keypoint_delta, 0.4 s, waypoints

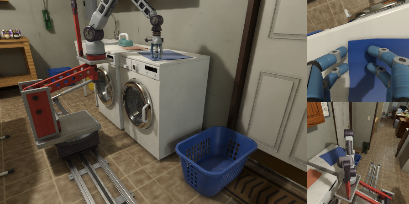R 22 248 1451, -1 100 0, -37 -1 93, 36, tips 18 -26 147, 18 26 146, -18 26 146, -18 -26 146. Base. Camera 1122, 0 39 92, 100 0 0

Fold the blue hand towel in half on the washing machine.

R496509499499501505502501496t500500500i500500500m500500500r500500500
